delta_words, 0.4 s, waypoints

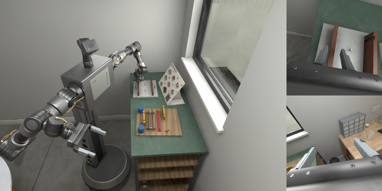R -204 673 498, 93 31 -20, -21 1 -98, 110. L -52 1129 1685, 0 79 61, 100 0 1, 36. Base. Camera 1229, 0 62 78, 100 0 0

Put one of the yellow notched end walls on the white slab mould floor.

R right 0 L right 30 up 40 near 50 cw 22 close 1
